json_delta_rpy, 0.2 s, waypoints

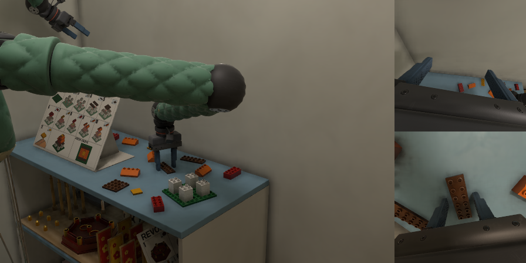R 666 -181 12, 0 0 -100, -95 31 0, 50. L 705 380 440, 75 -18 -64, -8 -98 18, 110. Base. Camera -312 -1281 643, 68 66 -32, 69 -72 -1

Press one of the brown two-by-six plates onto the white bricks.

{"right": {"position": {"x": -0.3, "y": 0.1, "z": 0.0}, "rotation": {"roll": 0.0, "pitch": -0.2, "yaw": 0.0}}, "left": {"position": {"x": 0.0, "y": 0.1, "z": -0.1}}, "base": {"forward": 0.1, "left": 0.0, "turn_left": 0.0}}
